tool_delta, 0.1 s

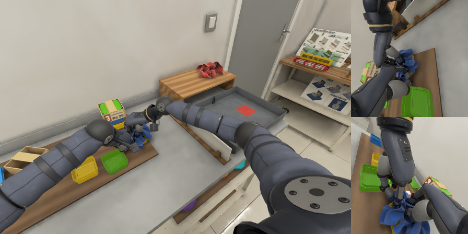R -191 523 499, -26 97 3, -96 -26 9, 0, tips 18 38 125, 23 55 127, 1 51 126, -12 47 122, -27 49 109. L -218 525 407, -27 96 -5, -29 -13 -95, 0, tips 33 -78 95, 30 -109 121, 5 -40 64, -10 -37 59, -22 -38 55. Base. Head -34 40. Camera 563, 0 64 77, 100 0 0

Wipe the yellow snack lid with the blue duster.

R498502496501499502501t503540477i495470485m504487493r500500500l500500500 L497501513494499499500t500500500i495503502m500500501r500500500l500500500 B500500500
